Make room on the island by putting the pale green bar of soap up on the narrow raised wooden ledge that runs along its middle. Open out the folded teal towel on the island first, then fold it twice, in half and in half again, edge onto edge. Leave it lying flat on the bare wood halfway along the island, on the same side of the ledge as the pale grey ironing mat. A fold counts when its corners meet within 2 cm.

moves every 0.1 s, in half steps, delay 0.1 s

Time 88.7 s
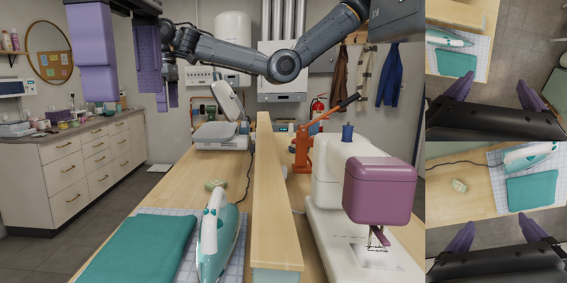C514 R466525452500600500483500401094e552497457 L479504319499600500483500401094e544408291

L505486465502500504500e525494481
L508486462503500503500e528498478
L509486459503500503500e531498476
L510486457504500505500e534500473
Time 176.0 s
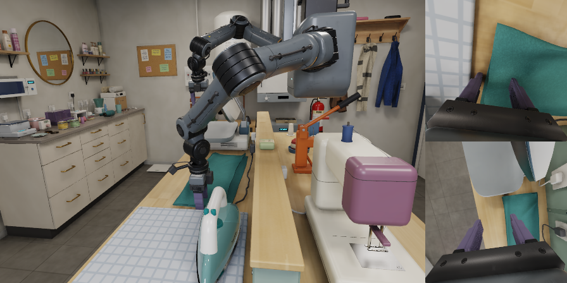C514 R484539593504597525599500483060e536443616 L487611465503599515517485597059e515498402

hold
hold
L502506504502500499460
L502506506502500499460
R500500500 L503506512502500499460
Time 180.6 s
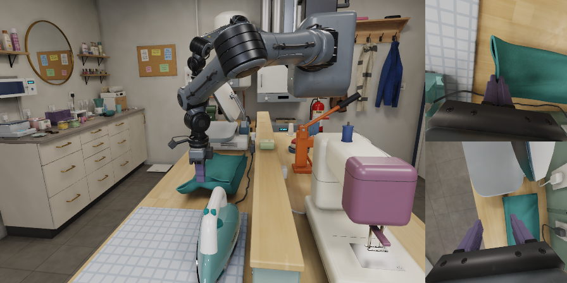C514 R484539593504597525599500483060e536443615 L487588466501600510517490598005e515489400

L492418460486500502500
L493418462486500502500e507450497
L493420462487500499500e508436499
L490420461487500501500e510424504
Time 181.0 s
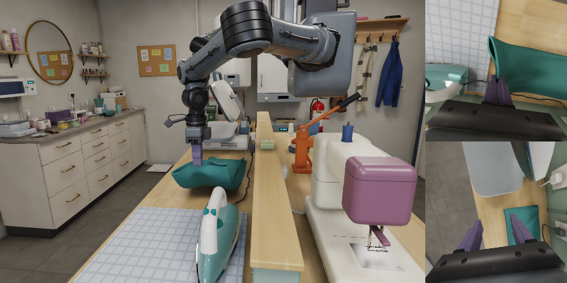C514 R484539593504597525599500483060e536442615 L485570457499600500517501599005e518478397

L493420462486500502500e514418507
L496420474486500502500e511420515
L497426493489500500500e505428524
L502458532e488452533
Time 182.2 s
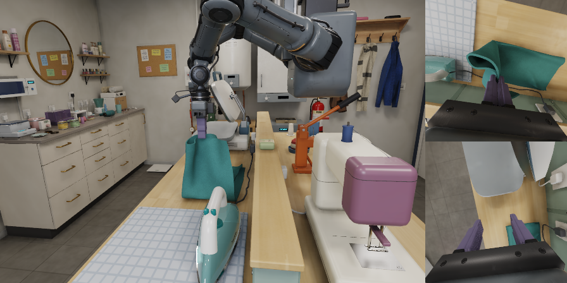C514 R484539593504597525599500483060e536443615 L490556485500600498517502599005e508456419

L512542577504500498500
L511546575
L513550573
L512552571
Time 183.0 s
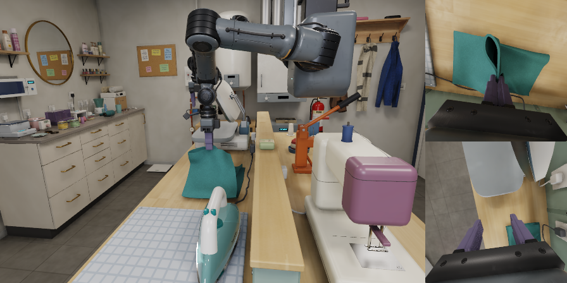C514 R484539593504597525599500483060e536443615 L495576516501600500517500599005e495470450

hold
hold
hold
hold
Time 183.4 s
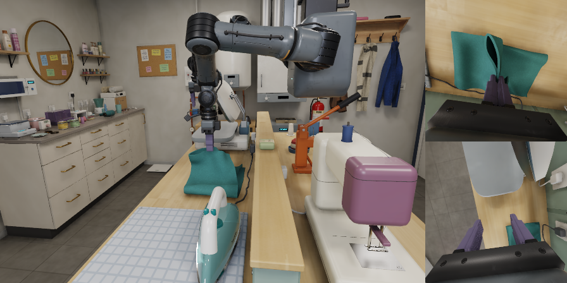C514 R484539593504597525599500483060e536443615 L495577518501600500517500599005e494472453

hold
hold
L499500498
hold
hold
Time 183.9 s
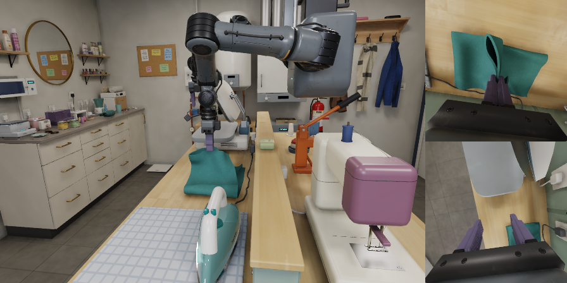C514 R484539593504597525599500483060e536443615 L495577517501600500517500599005e494472453

hold
hold
L509506522496500502500
L519514546490500502500
L527520560486502503500
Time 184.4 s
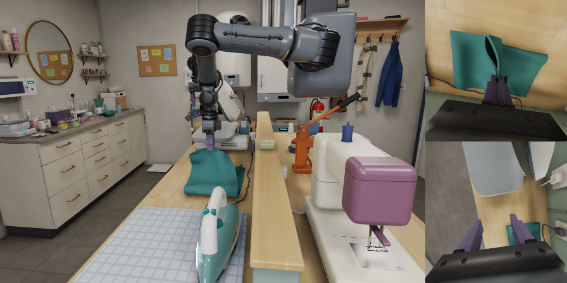C514 R484539593504597525599500483060e536443615 L497578520500600498517502599005e494473456

L528520562486502503500e509510602
L528522562486500503500
L525524561486500503500
L521528556488500503500
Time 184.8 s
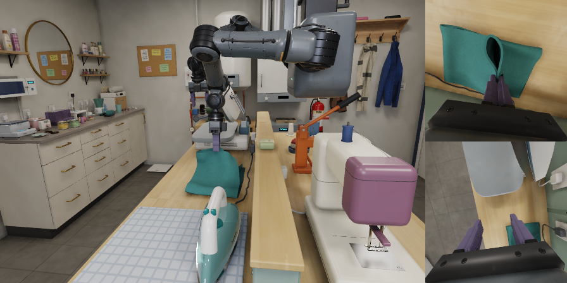C514 R484539593504597525599500483060e536443615 L503583534497599487517513598005e497476478

L519532551490500502500
L515534546492500501500
L512538540492500501500
L510536535494500502500
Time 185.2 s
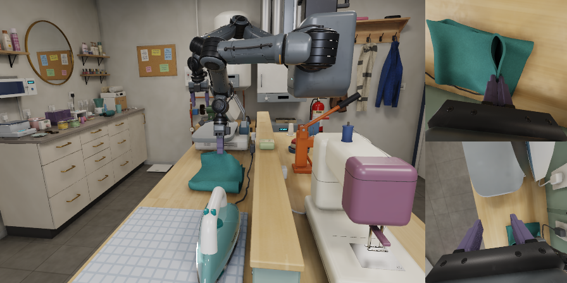C514 R484539593504597525599500483060e536443615 L507590545496598479517521596005e503483496

L510530530496500502500
L505518517
hold
hold
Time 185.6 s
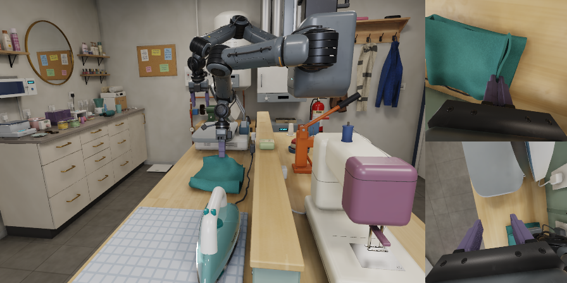C514 R484539593504597525599500483060e536443615 L508596550496597477517523596005e508488505

L500498500
L501498502498500501500
hold
hold
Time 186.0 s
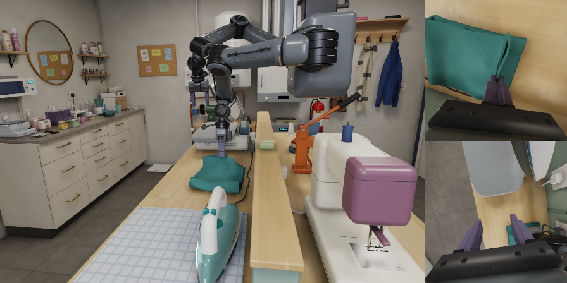C514 R484539593504597525599500483060e536443615 L508596550495597477517524596005e509488505

hold
hold
L503516507
L506530515
L507534517502500499500
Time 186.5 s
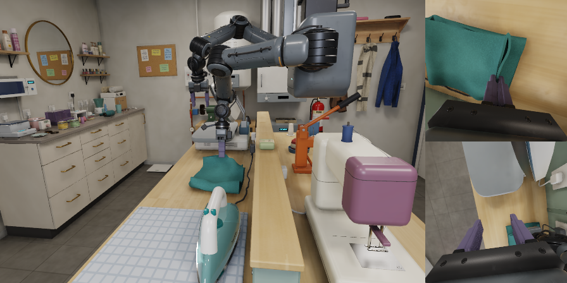C514 R484539593504597525599500483060e536443615 L508597551495597476517524596005e509489506

L504534516504500498500
L500532511
L503528507502500499500
L502516504
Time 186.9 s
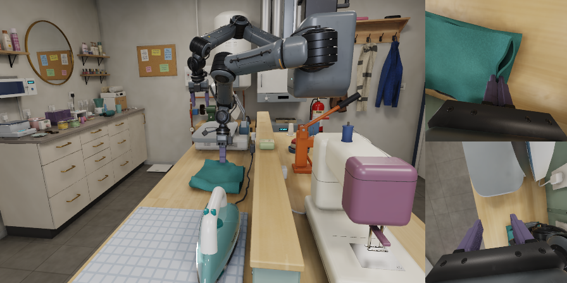C514 R484539593504597525599500483060e536443615 L509604554496597477517523596005e512495509

hold
hold
L501486497504500500500
L502466495
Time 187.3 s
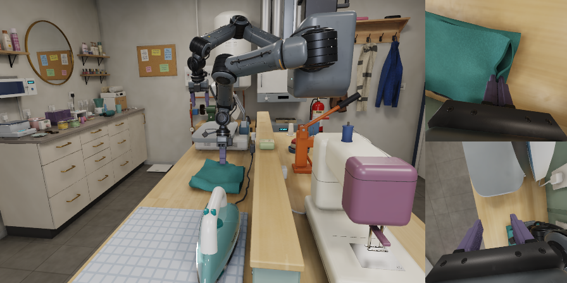C514 R484539593504597525599500483060e536443615 L509606554496597477517523596005e513496510

L500454494
L500448496
L500446496
L503448497
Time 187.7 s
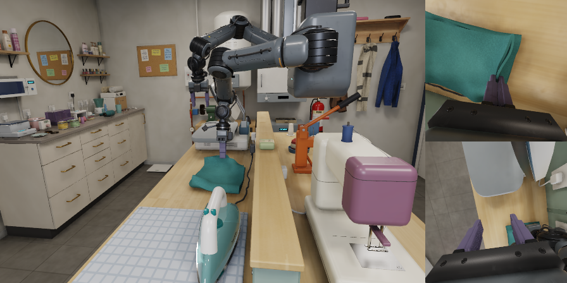C514 R484539593504597525599500483060e536443615 L509596553496598479517521596005e509489506

L503452497
L503460497e498462496
L503476497e500468500
L502492499
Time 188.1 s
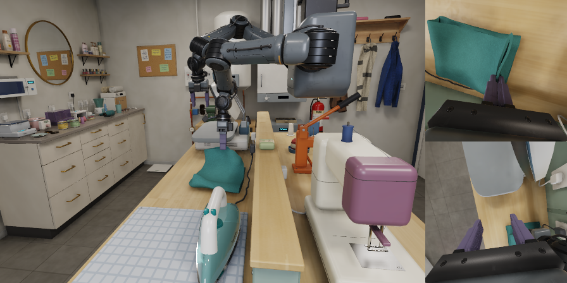C514 R484539593504597525599500483060e536442615 L510585552496598479517521596005e508480503

hold
hold
hold
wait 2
L516500496
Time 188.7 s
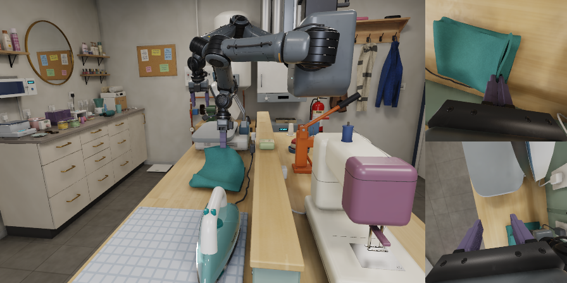C514 R484539593504597525599500483060e536442615 L510585552496598479517521596005e508480504

L531502492
L537502491
L537502491
L537502489
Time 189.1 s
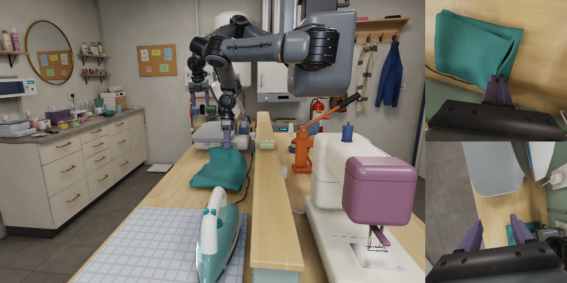C514 R484539593504597525599500483060e536442615 L516585551496598479517521596005e507480503

L537502489
L536502492499498498500
L532502493
L519502494
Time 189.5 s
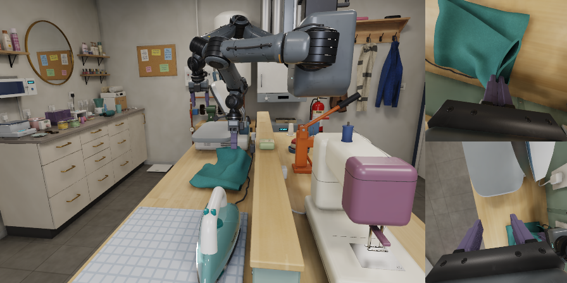C514 R484539593504597525599500483060e536442615 L524586549496598479516521596005e507481503

hold
L502500499500500500500
hold
L500500500
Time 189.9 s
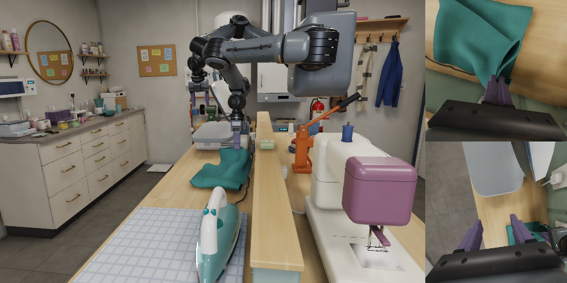C514 R484539593504597525599500483060e536442615 L526586548497598479516521596005e507482503

hold
hold
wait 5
L503516501
L503534501
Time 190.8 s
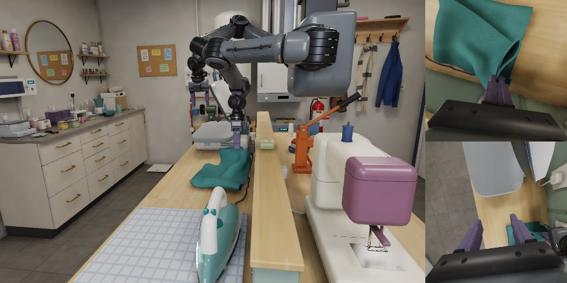C514 R484539593504597525599500483060e536442615 L526586548497598479516521596005e507482503

L503540501
L501538502503502501500
L489532505
L477524507500500500500
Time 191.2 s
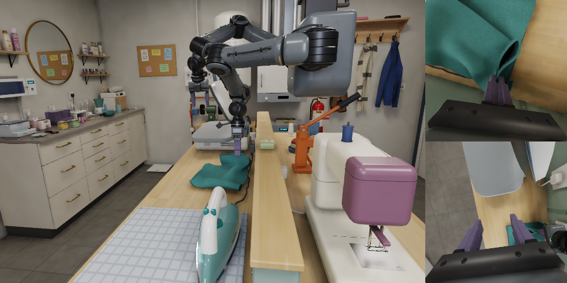C514 R484539593504597525599500483060e536442615 L526595548496598480517520596005e508487504

L468514511
L464506513
L461508511
L462512513
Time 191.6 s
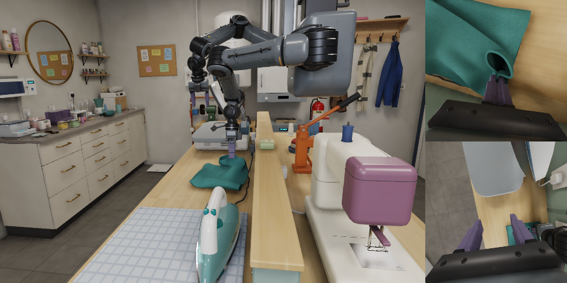C514 R484539593504597525599500483060e536442615 L519598551497598480517520596005e509489505

L465516514
L467518514
L470518510e505522502
L473518509e504524500
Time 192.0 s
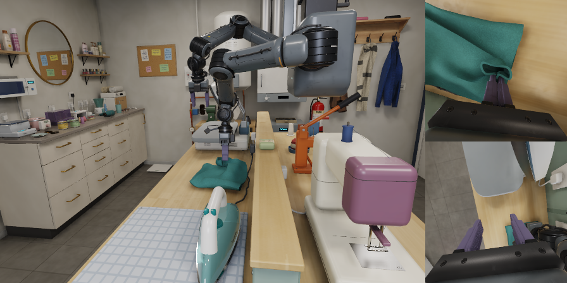C514 R484539593504597525599500483060e536442615 L511601554497598480517521596005e511492507

L483512505
hold
hold
hold
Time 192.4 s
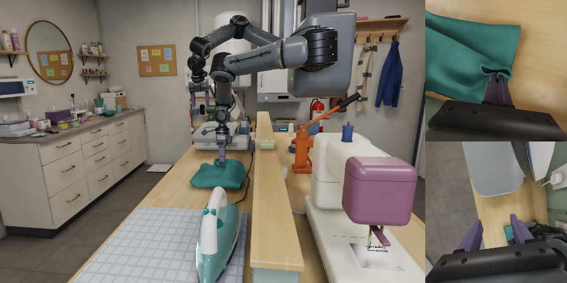C514 R484539593504597525599500483060e536443615 L509603555497598480517521596005e511495508

hold
L500502500501500502525
hold
hold
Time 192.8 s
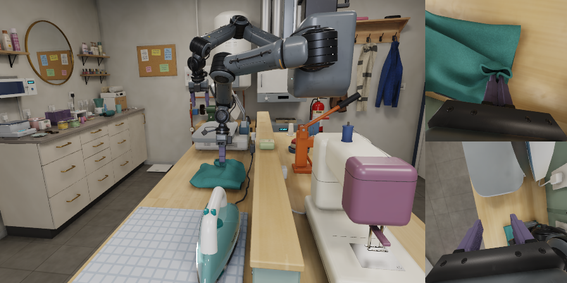C514 R484539593504597525599500483060e536443615 L509603555496598480517521596005e511495508

hold
hold
hold
L501500502
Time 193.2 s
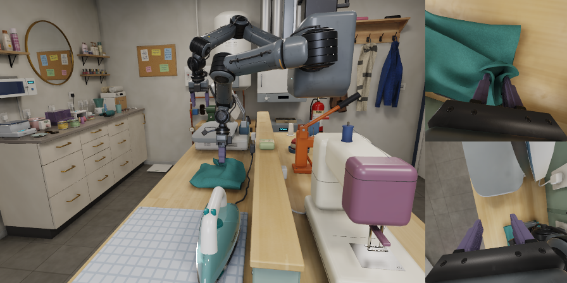C514 R484539593504597525599500483060e536443615 L509603555496598480517521596030e511495508

L505496513506500498500
L511492526514500497500
L507474523523500497500
L502452510527500498500
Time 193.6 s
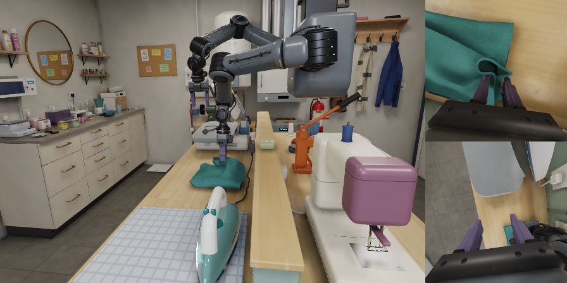C514 R484539593504597525599500483060e536443615 L510602558498599487517513598030e510494506

L486438482521500498500
L475436456512500497500
L468436442509500496500
L469438439509500496500
